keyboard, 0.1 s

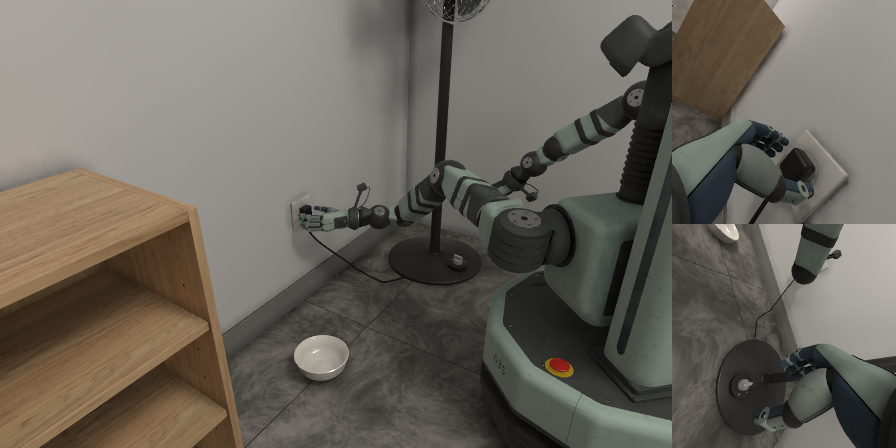R 435 622 1261, 4 98 20, -97 -1 26, 62, tips 13 2 104, 18 76 105, 4 77 105, -11 77 102. L -101 573 1223, -80 1 59, 59 -1 80, 56, tips 13 -5 105, 18 -73 106, 3 -74 105, -10 -75 102. Camera 878, -2 45 89, 100 4 0

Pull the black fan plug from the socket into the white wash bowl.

L> a3 w3
